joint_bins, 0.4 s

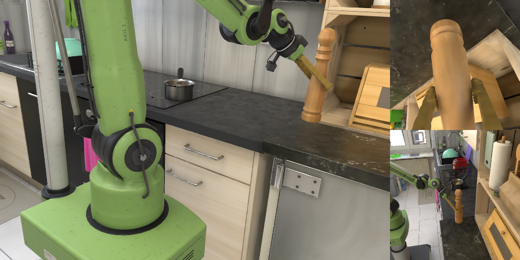R joints 18 -8 119 -24 44 32, 615 -262 1101, 58 -49 -65, 64 77 0, 50. Torso joints 172. Camera -431 -527 1312, 76 54 -36, 59 -81 5

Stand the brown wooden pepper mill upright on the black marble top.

147 139 146 147 121 102 108 128
